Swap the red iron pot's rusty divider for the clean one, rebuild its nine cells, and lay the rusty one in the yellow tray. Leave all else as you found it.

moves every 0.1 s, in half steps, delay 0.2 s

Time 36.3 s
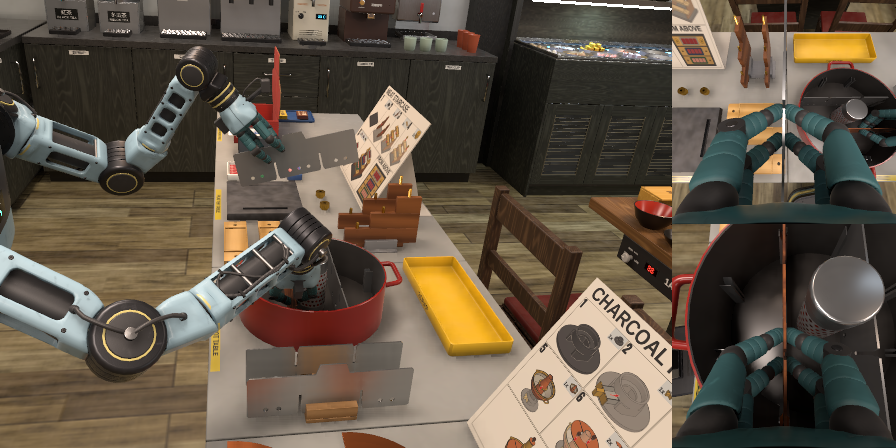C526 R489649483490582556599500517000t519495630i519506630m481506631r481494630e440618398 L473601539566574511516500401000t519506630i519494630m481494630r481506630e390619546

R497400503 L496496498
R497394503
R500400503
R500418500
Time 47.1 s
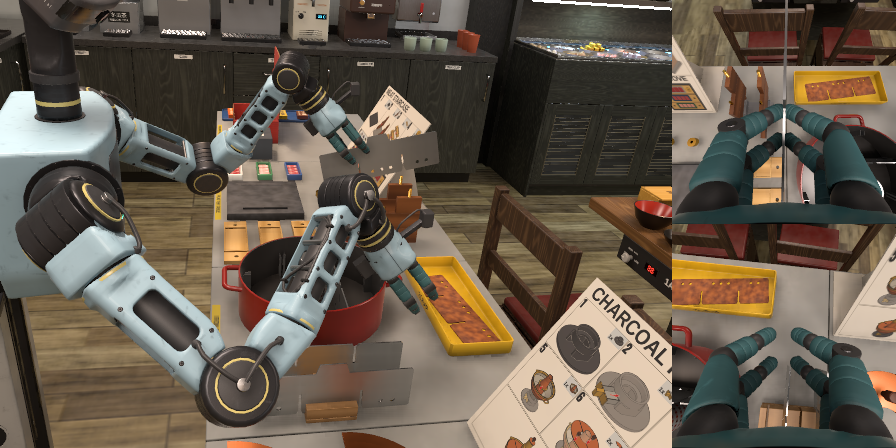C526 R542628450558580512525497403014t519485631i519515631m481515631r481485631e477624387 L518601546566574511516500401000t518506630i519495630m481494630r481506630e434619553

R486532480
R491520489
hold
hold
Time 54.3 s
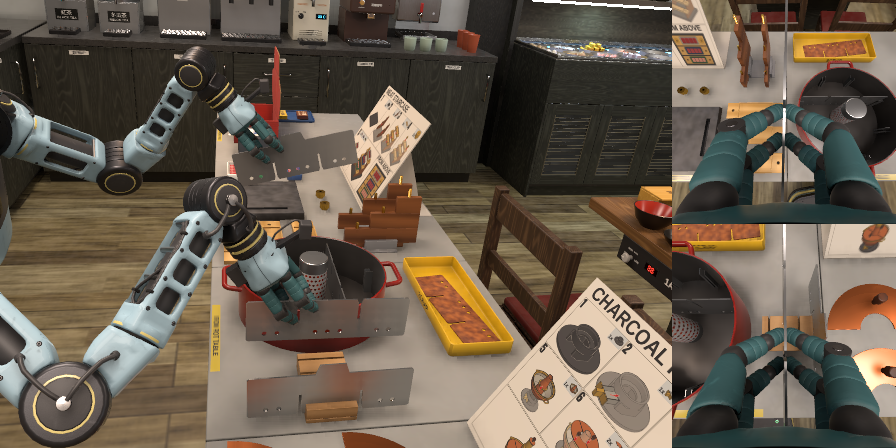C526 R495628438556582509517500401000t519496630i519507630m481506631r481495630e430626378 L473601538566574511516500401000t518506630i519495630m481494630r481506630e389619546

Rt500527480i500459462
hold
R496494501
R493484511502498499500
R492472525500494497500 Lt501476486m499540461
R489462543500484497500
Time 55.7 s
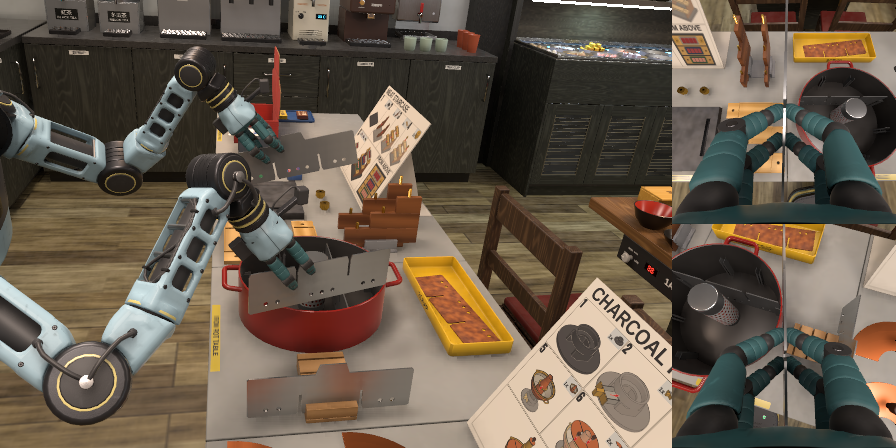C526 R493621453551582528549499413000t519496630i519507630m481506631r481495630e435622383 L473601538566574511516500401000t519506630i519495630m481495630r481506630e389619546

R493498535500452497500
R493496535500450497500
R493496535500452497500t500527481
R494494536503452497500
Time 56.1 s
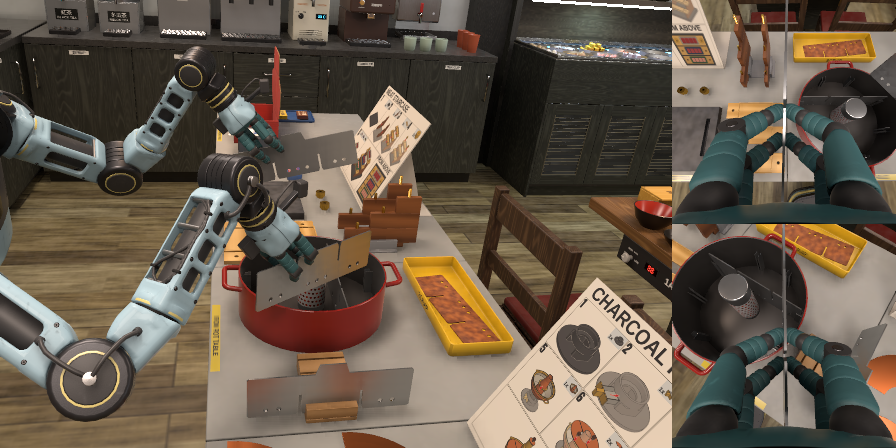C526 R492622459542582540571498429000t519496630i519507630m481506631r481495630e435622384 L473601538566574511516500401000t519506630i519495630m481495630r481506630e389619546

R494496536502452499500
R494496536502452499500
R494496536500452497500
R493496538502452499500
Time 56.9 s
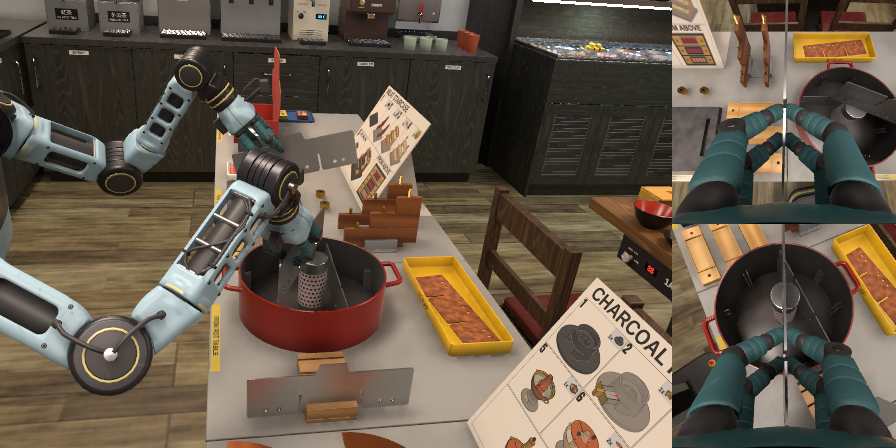C526 R490621472515582556597498477000t519496630i519507630m481506631r481495630e439618391 L473601538566574511516500401000t519506630i519495630m481495630r481506630e389619546

R493498535500456497500
R494500534500460497500
R495504531502466499500
R494516526502476499500
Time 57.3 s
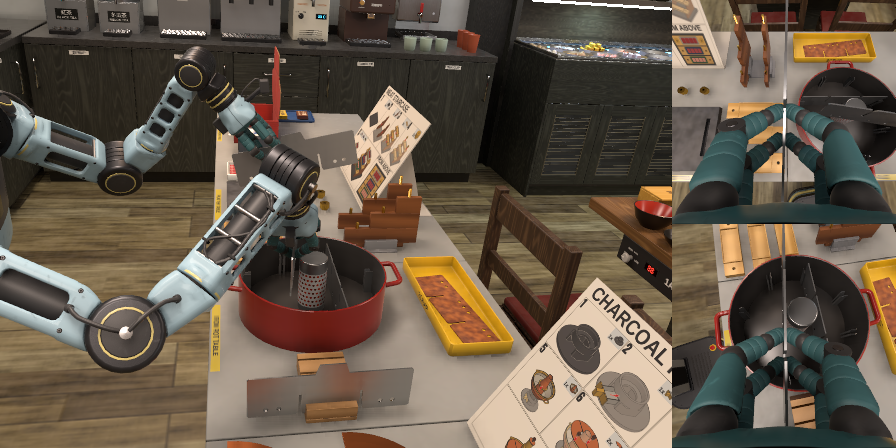C526 R489622478501582558600497503000t519496630i519507630m481506631r481495630e442614397 L473601538566574511516500401000t519506630i519495630m481495630r481506630e389619546

R494528518502486499500
R495532510t499526482i500459461
R495530504
Lt500475485m500540462
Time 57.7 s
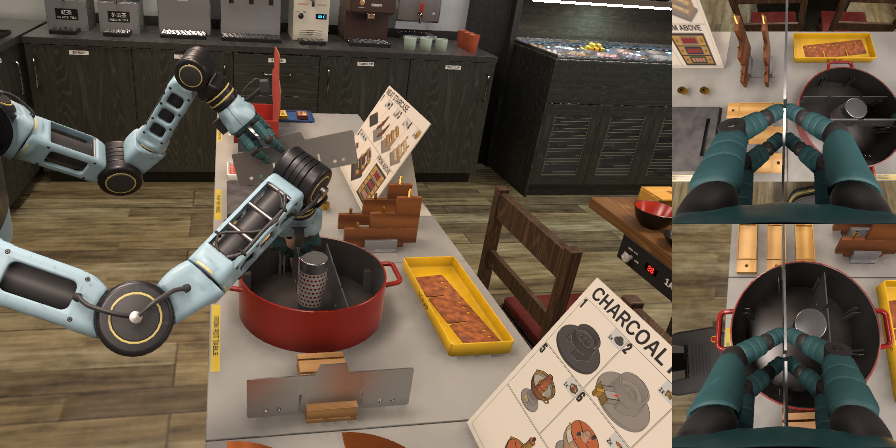C526 R489625483493582557599496517000t519496630i519507630m481506631r481495630e442612402 L473601538566574511516500401000t519506630i519495630m481495630r481506630e389619546

hold
hold
hold
R497506497503500500500
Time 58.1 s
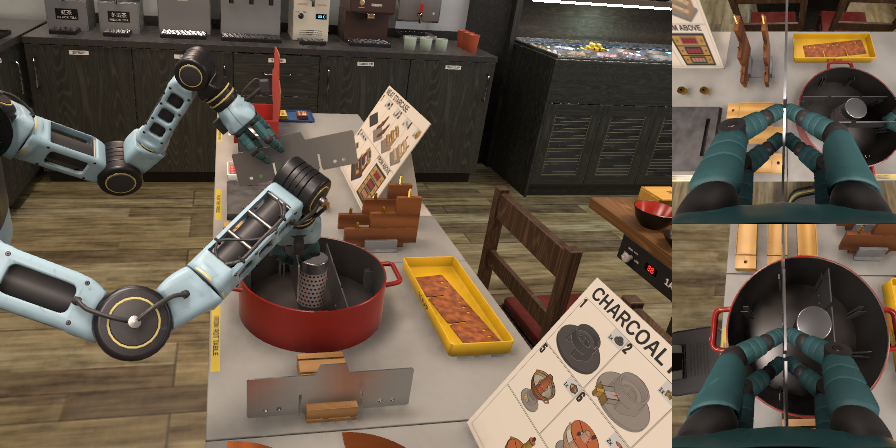C526 R489628483493581558598496517000t518495630i519507630m481506631r481495630e442614402 L473601538566574511516500401000t519506630i519495630m481495630r481506630e389619546

R497516497504500502500
R497526497
R497532497
R495536497
R495542497
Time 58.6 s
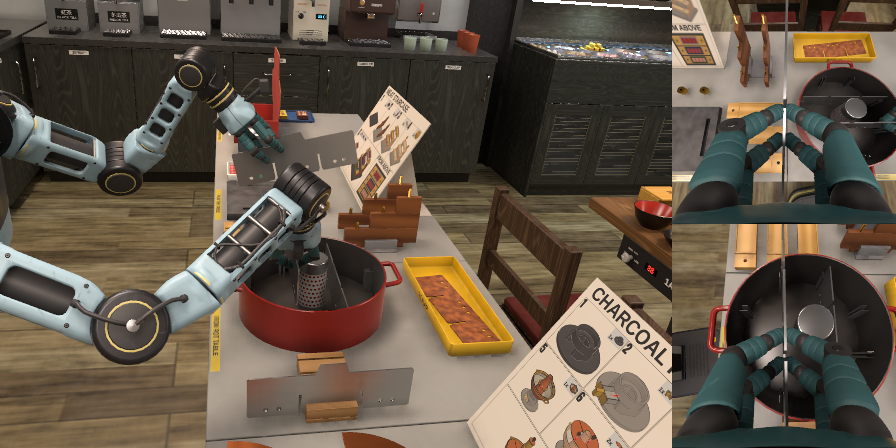C526 R489631483493581559599497517000t518495630i519507630m481506631r481495630e441616402 L473601538566574511516500401000t519506630i519495630m481495630r481506630e389619546

R496544498
R496546498
R497548497
R497548497
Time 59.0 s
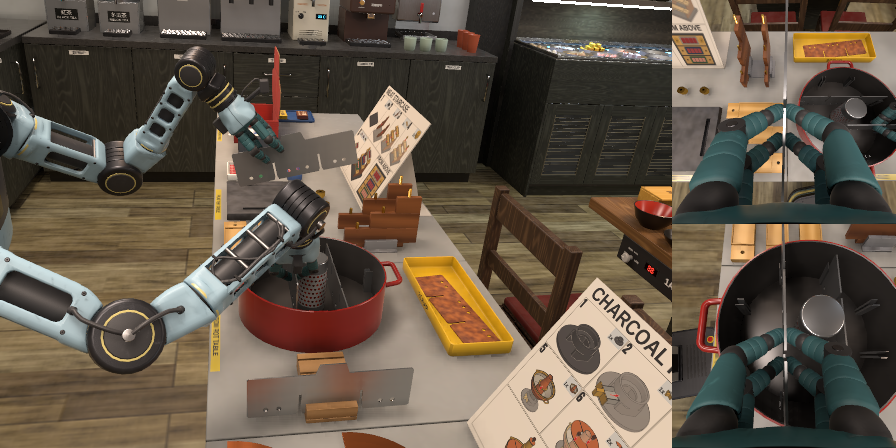C526 R488638483493581559599497517000t518495630i519507630m481506631r481495630e439619401 L473601538566574511516500401000t519506630i519495630m481495630r481506630e389619546

R497548497
R497542497
R497536497
R496526498t500526483i500459460m500458461
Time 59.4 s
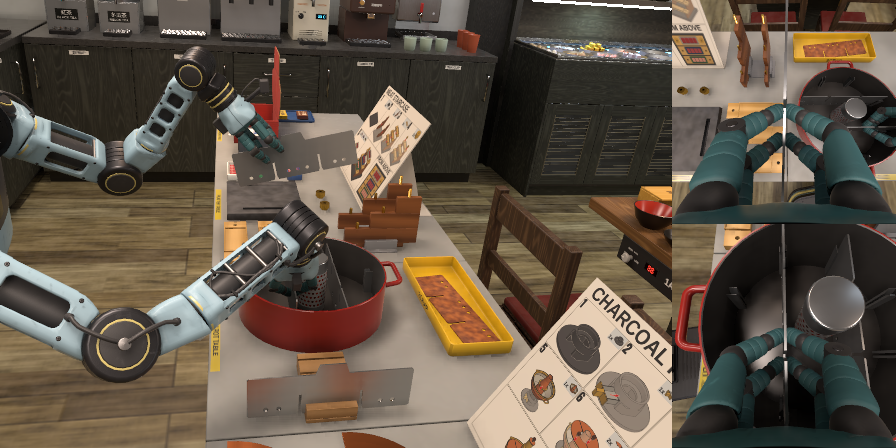C526 R488646483493581559599497517000t518495630i519507630m481506631r481495630e437622400 L473601538566574511516500401000t519506630i519495630m481495630r481506630e389619546

hold
hold
hold
R499496498
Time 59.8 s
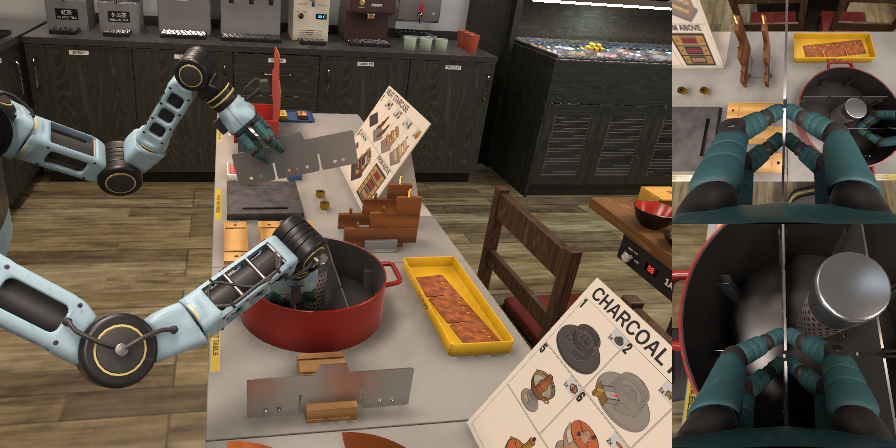C526 R488652483493581559599497517000t518495630i519507630m481506631r481495630e436624400 L473601538566574511516500401000t519506630i519495630m481495630r481506630e389619546

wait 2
R497500500t500514493i500475484m500474484r500524485
Rt500501500i500501500m500499500r500499500
Rt500498500i500502500m500502500r500498500
R499496498t500500499i500500499m500500499r500499500
R500480500t500498499i500501499m500501499r500499499
R498460501t500496500i500503500m500503500r500497500e511480501
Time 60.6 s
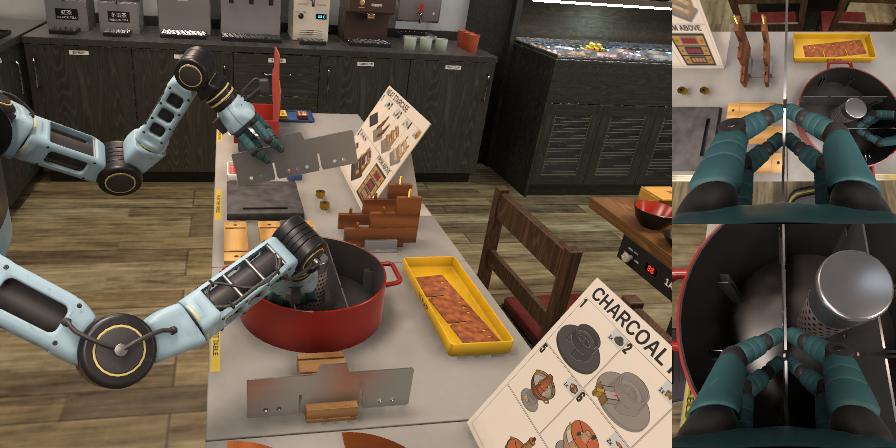C526 R488652483493580559599496517000t519494631i519509631m481508632r481493631e436624400 L472601538566574511516500401000t519506630i519495630m481495630r481506630e389619546

R497432500t500492500i500507500m500507500r500493500
R497412497499502498500t500493501i500505501m500506500r500493500
R498392491500506500500m500504500
R501384483498510501500r500498500
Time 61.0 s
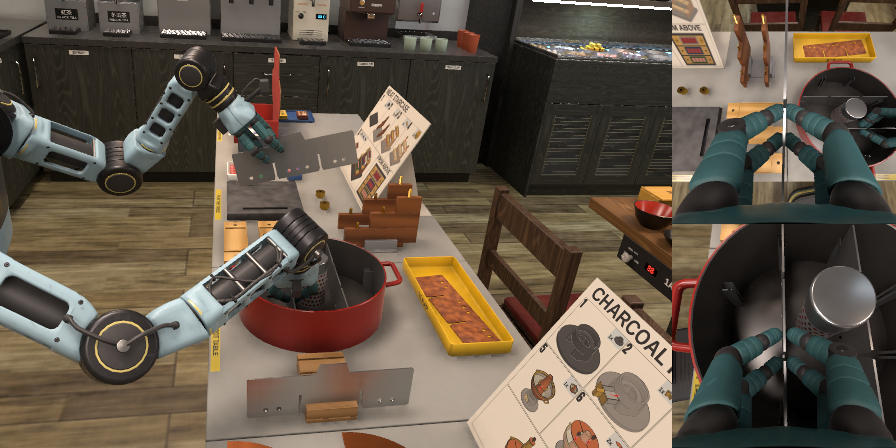C526 R488647483493580559599497517006t519489630i519512630m481511631r481490631e437622400 L473601538566574511516500401000t519506630i519495630m481495630r481506630e389619546

R501402467497522503500
R501432452497534503500
R502464441495542504500
R502486438497546505500
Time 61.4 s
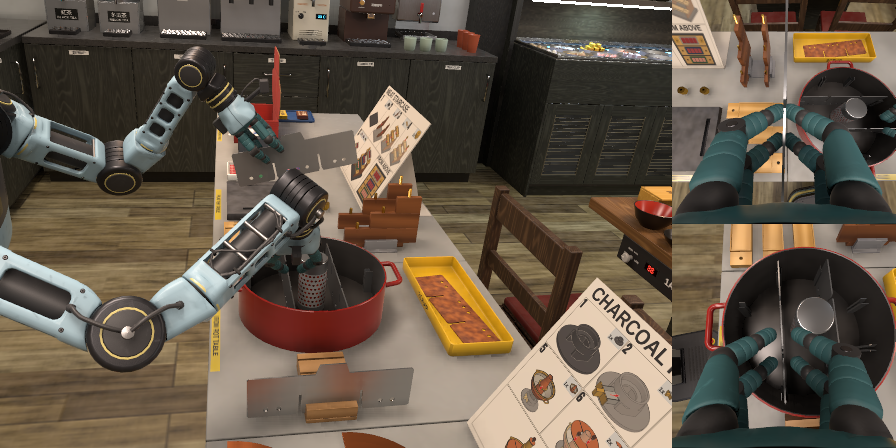C526 R489630481496581559599497511014t519485631i519515631m481515631r481485631e441616399 L473601539566574511516500401000t519506630i519495630m481495630r481506630e389619546

R504496436497548505500
R504500436497548505500
R504500436495548504500
R504500436495546504500 L497498497
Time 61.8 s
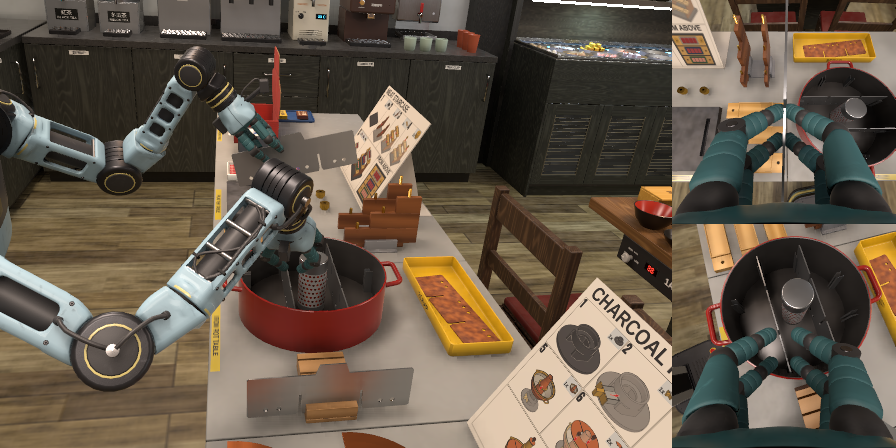C526 R490625471509582556599499486014t519485631i519515631m481515631r481485631e439618391 L473601538566574511516500401000t519506630i519495630m481495630r481506630e389619546

R505498438495546504500 L501504486501500502500
R505500438495546504500 L507512471500500506500
R505498438495548504500 L514526449498498510500
R505498438495548504500 L521536429498498513500
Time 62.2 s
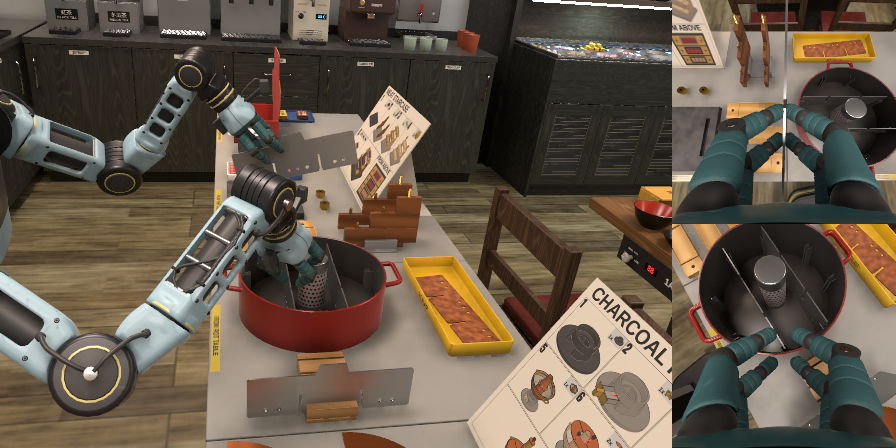C526 R491626461521584551592501460014t519485631i519515631m481515631r481485631e436620384 L473602538566575511516500401000t519506630i519495630m481495630r481506630e389619545

R505498441495548504500 L529546410497498515500
R505498441495548504500 L536550401497498518500
R505496441495548504500e494494474 L537552398497498518500
R503496439495548504500 L536554401497498518500
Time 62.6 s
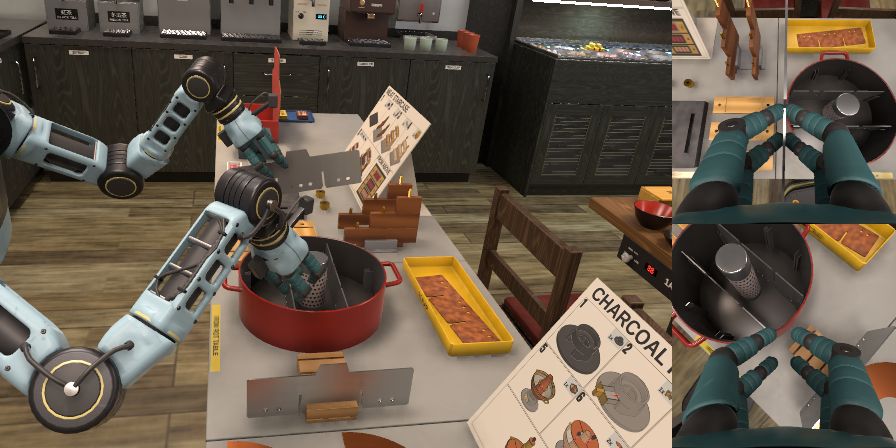C526 R493626450532585541578501437014t519485631i519515631m481515631r481485631e434621378 L476607528560579510517500401000t519506630i519495630m481495630r481506630e393619540

R503496439495548504500 L528552413497498515500
R503496442495546504500 L523552428498498513500
R505496444494546505500 L513548450
R506498442494546505500 L505544469
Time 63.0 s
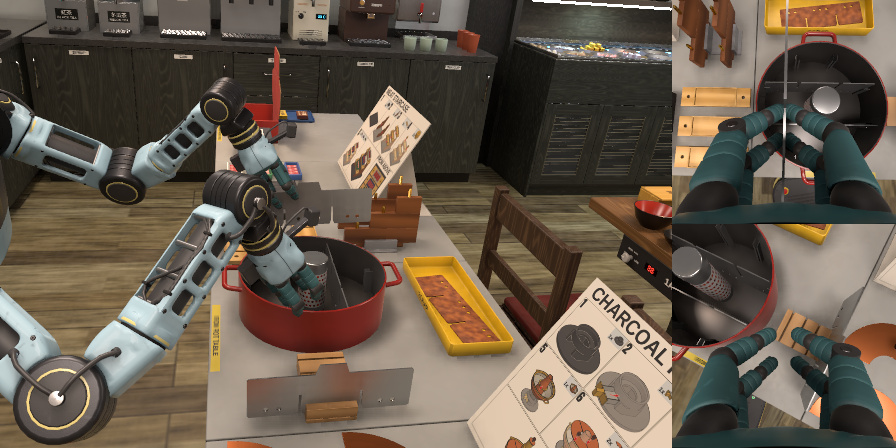C526 R494625440540587530558502418014t519485631i519515631m481515631r481485631e432620374 L483617512550586510518501402000t519506630i519495630m481495630r481506630e399617529

R506502445495546504500 L500536487
R504508446495542504500 L498528494t500474484i500540461
R505520451496534501500 L497516500
R504532455496524501500
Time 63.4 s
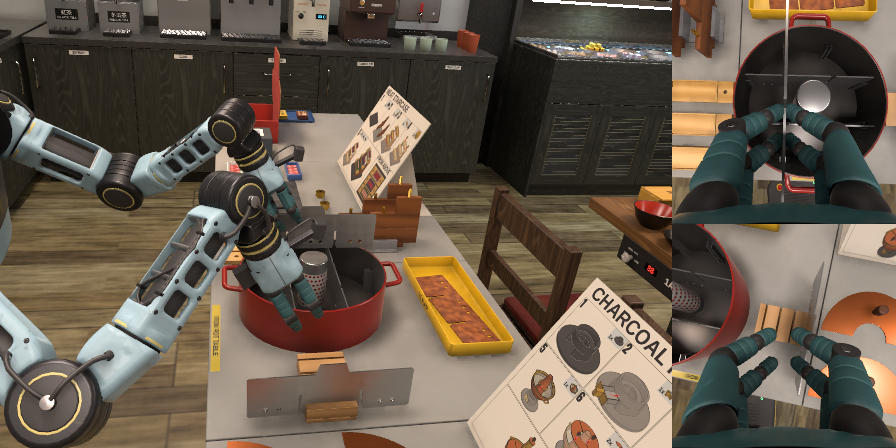C526 R496626430543589517535501406014t519485631i519515631m481515631r481485631e432619372 L485625505547588510519501402000t519506630i519495630m481495630r481506630e399618525

R501536467497514500500
R497530479
R498518488
R498508494
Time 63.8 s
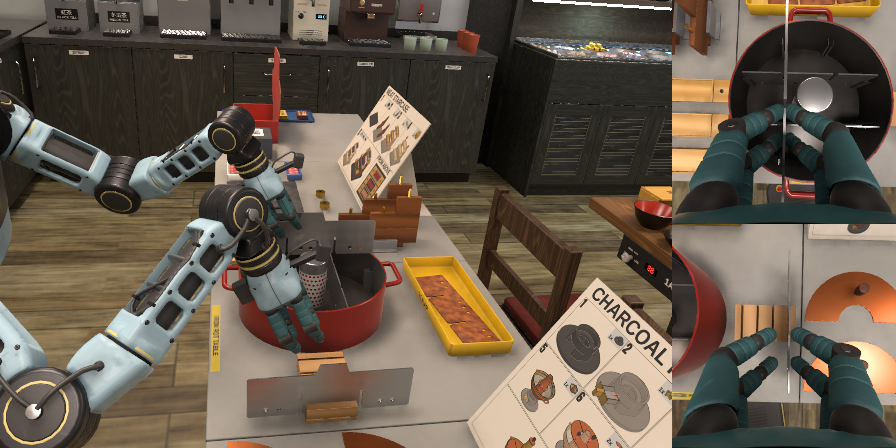C526 R497630422544589508520499402014t519485631i519515631m481515631r481485631e429621369 L485627505547588510519501402000t519506630i519495630m481495630r481506630e398619525

hold
hold
hold
hold
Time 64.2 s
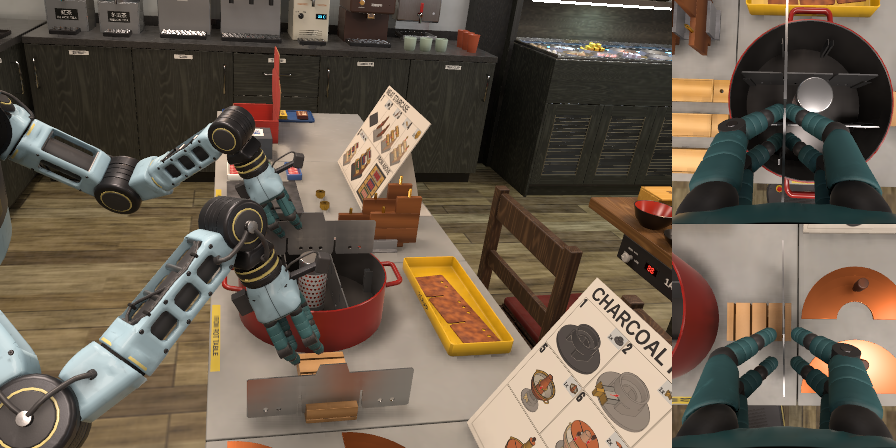C526 R497633421545589508519499402014t519485631i519515631m481515631r481485631e428621367 L485627505547588510519500402000t519506630i519495630m481495630r481506630e398619525

hold
R497498503 L496496501
R495498504 Le502494506
hold
hold
L497496503
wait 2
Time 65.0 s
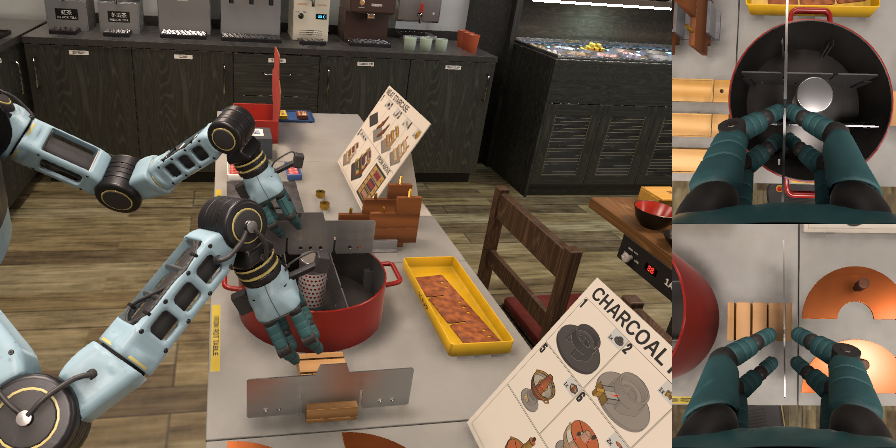C526 R497633421545589508519499402014t519485631i519515631m481515631r481485631e428621367 L485627505547588510519501402000t519506630i519495630m481495630r481506630e398619525

L497504503
L495512504499500498500
L495520504
L495524504
L495528504
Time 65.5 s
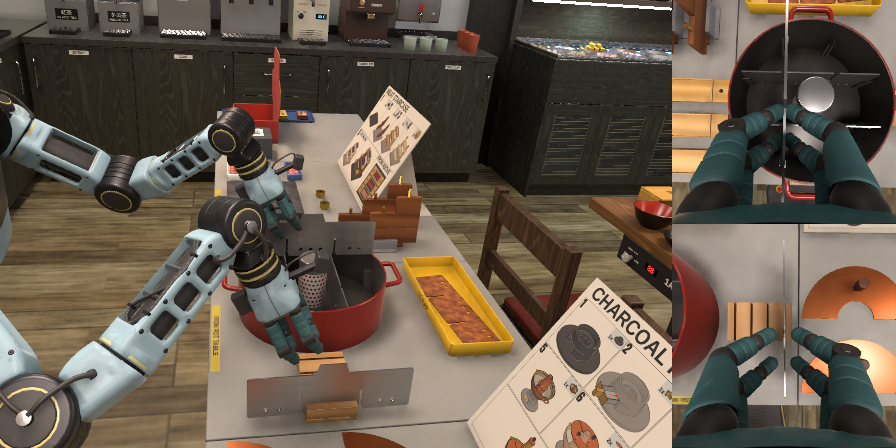C526 R497633421544589508519499402014t519485631i519515631m481515631r481485631e428621367 L485629505547588509519500402000t519506630i519495630m481495630r481506630e398619526

L495532504
L495538504
L497540503
L497544503
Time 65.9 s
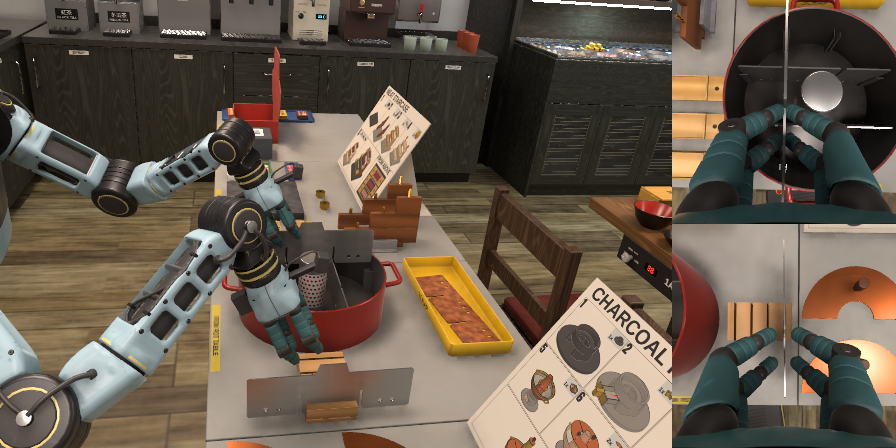C526 R497633421544589508519499402014t519485631i519515631m481515631r481485631e428621367 L484634506547588509519500402000t519506630i519495630m481495630r481506630e396622526

L497544500
L496546501
L496544501
L497542503
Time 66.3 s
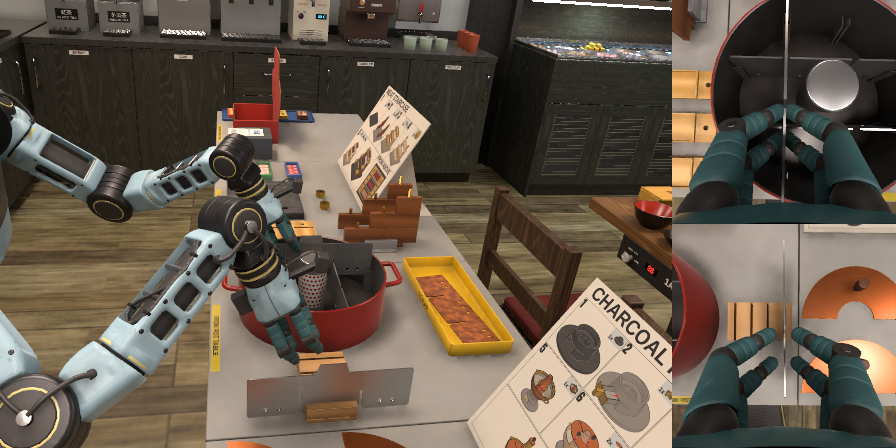C526 R497633421544589508519499402014t519485631i519515631m481515631r481485631e428621367 L485641506547588509519500402000t519506630i519495630m481495630r481506630e394625526

L496538501
L496530501
L496522501
L497512500
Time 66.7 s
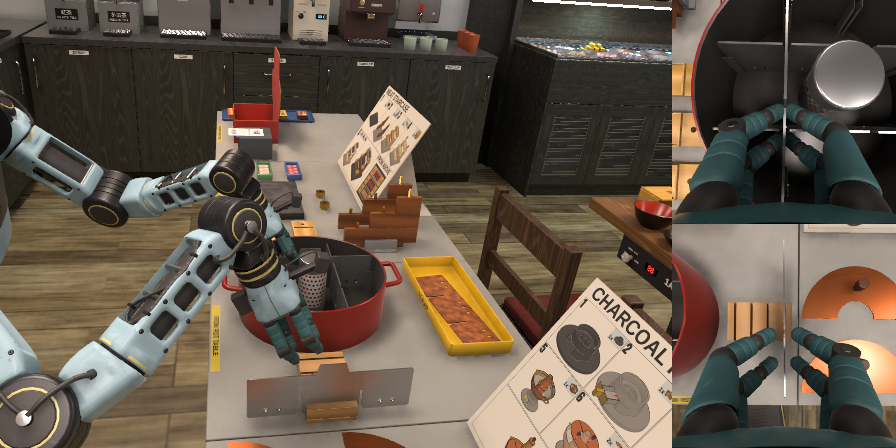C526 R497633421544589508519499402014t519485631i519515631m481515631r481485631e428621367 L484649506547588509519500402000t519506630i519495630m481495630r481506630e392628526

hold
hold
hold
R497512500 L498502501t500486493i500524484m500524485r500476485
R499528498 Lt500499500i500499500m500501500r500501500
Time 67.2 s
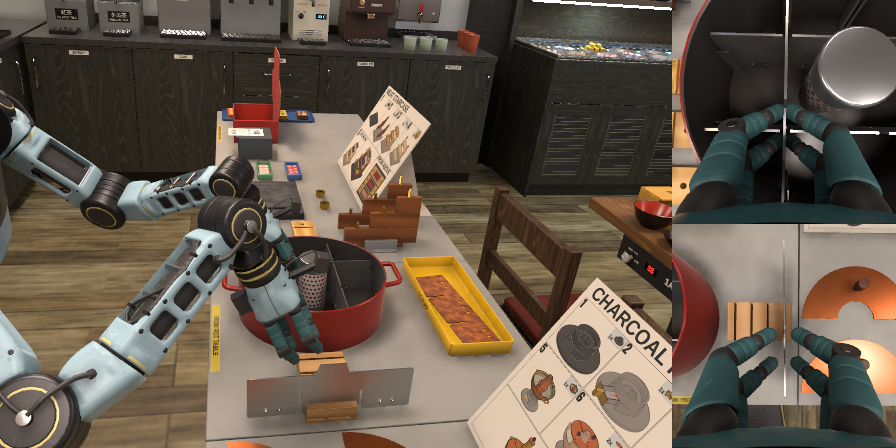C526 R497633421545589508519499402014t519485631i519515631m481515631r481485631e428621367 L484651506548587509519500402000t519506630i519495630m481495630r481506630e391629526

R497548497 Lt500502500i500498500m500498500r500502500
R497562500503500500500 L498498501t500504500i500496500m500496500r500504500
R497566500 L500484503t500508500i500493500m500493500r500507500
R497562500 L498464501t500509500i500491500m500491500r500509500e514484507
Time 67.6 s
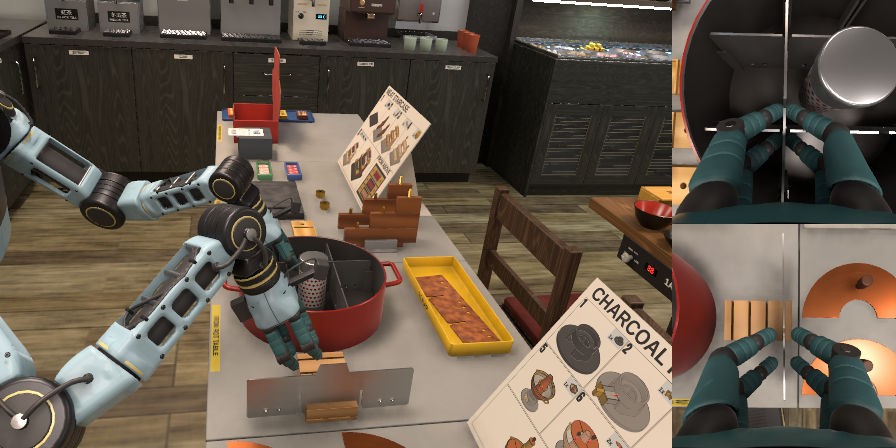C526 R497636421545589508519499402014t519485631i519515631m481515631r481485631e426623367 L484651506548587509519500402000t519508631i519493631m481492631r481508631e391629525

R497550500e485510492 L498440501t500505500i500493500m500494500r500506500
R497538500 L496424501i500497500
R497522500 L496418501m500499500
L497418500
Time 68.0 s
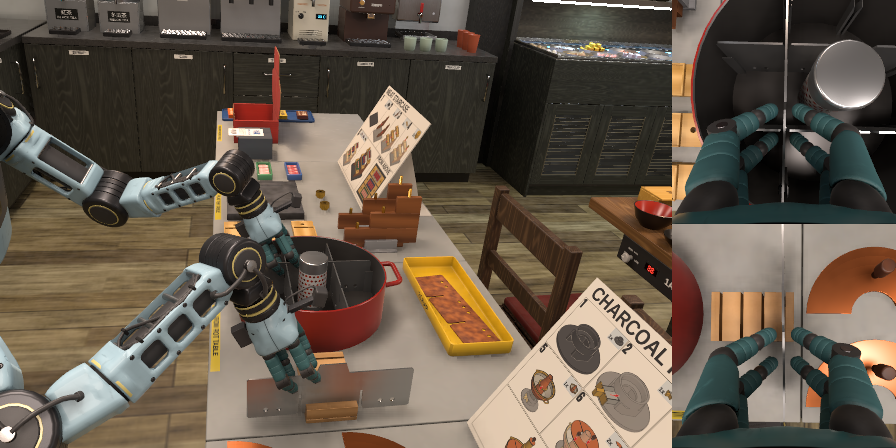C526 R497647421544589509519500402014t519485631i519515631m481515631r481485631e422626365 L485647506548587509519500402015t519516631i519485631m481485631r481515631e392628526

L497428500
L497444500
L497464500
hold
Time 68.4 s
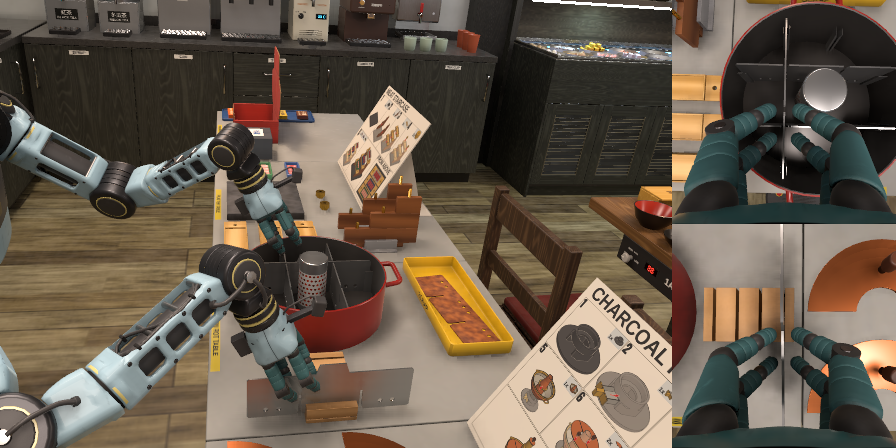C526 R497650421544589509519500402014t519485631i519515631m481515631r481485631e421626364 L484634506548587509519500402016t519516631i519484630m481484631r481516631e396623526

hold
hold
hold
Rt500505500i500495500m500495500r500504500
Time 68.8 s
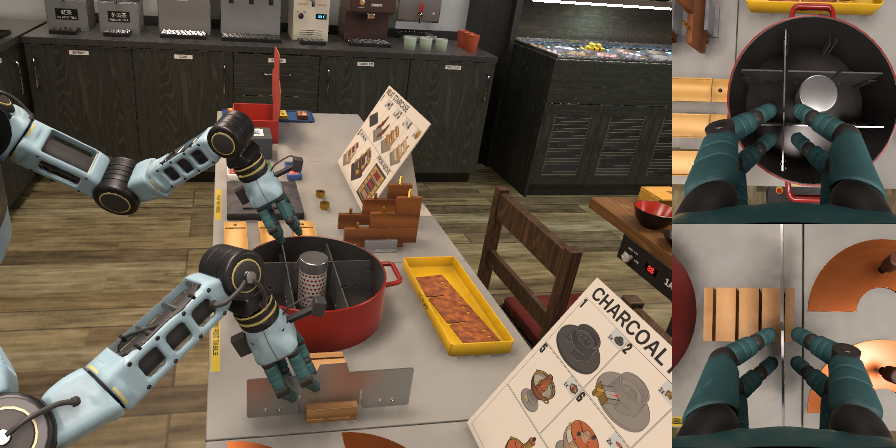C526 R497650421544589509519500402014t519485631i519515631m481515631r481485631e421626364 L484629506548587509519500402016t519516631i519484630m481484631r481516631e397621526

hold
Rt500505500i500495500m500495500r500504500
Rt500505500i500495500m500495500r500504500
Rt500505500i500495500m500495500r500504500
Rt500505500i500495500m500495500r500504500
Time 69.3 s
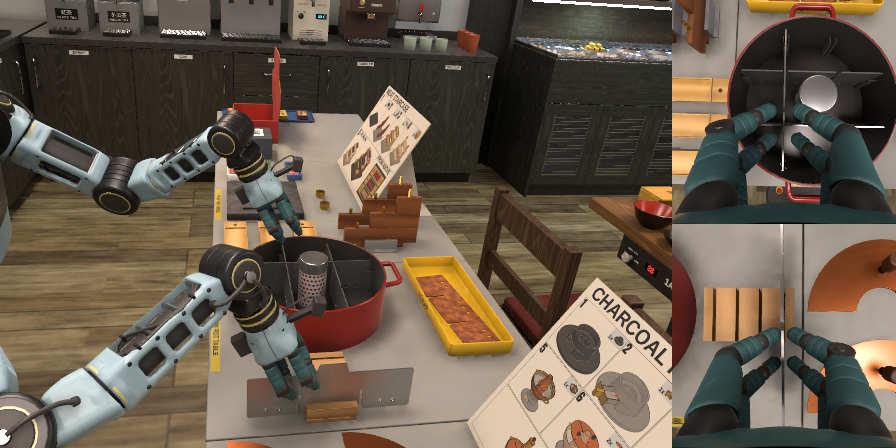C526 R497650421544589509519500402004t519490631i519511631m481510631r481489631e421626364 L484629506548587509519500402016t519516631i519484630m481484631r481516631e397621526

Rt500500499i500499500m500498500r500504501 L497492505
R498500501t500500499m500500499r500504500 L495478512500502500500
Rt500513494i500481490m500481490r500517491 L493462529499504498500t500513500i500487500m500487500r500513500
Rt500525486i500465475m500465475r500532476 L489448549499508496500t500525500i500475500m500475500r500525500
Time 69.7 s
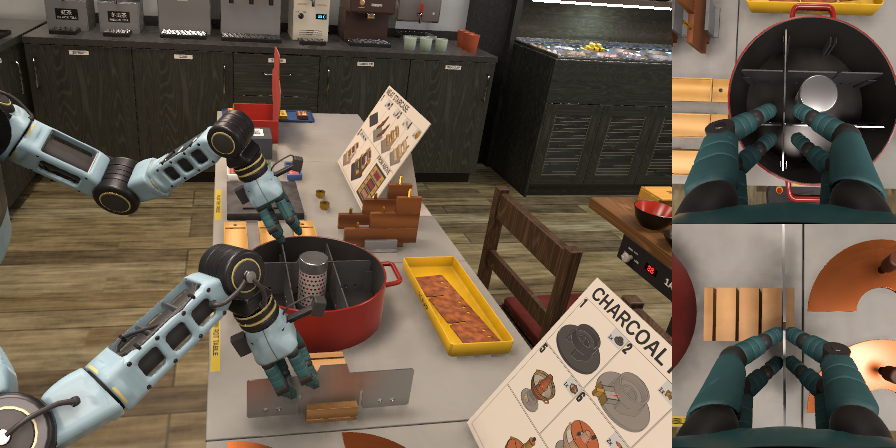C526 R497650421544589509519500402000t519492631i519508632m481508632r481492632e421626364 L484629506548587509519500402016t519516631i519484630m481484631r481516631e397621526

R498492501t500531478i500456460m500457461r500541462 L487444574501514492500t500525500i500474500m500475500r500525500
R498480501 L482450599501522486500i500482500m500482500
R498466501t500529479 L481462616501528483500r500509500e461506581
R500450503m500458462r500539464 L480470625499532480500
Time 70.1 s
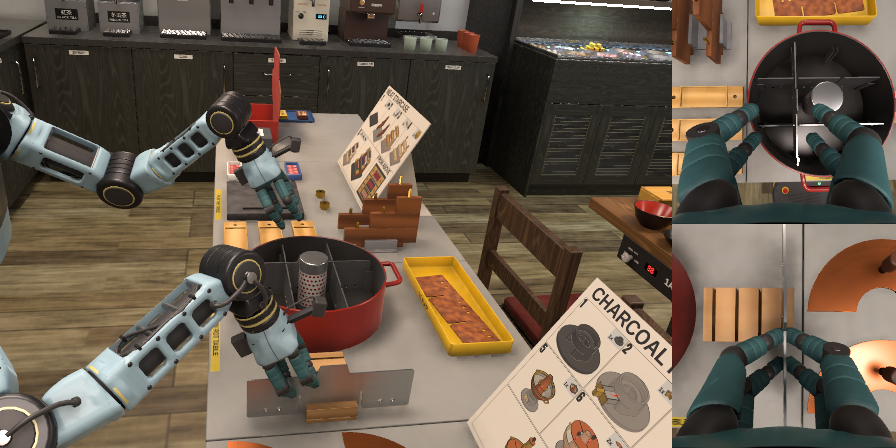C526 R497650420544589509519500402000t519495630i519507631m481506631r481494630e421626364 L483621514551586506513499401061t519539631i519463631m481463631r481537631e397619530

R498436501 L480474622499532480500
R498424501 L479476615500530482500
R497418500 L483478601501526483500
R497414500 L485482587501522486500
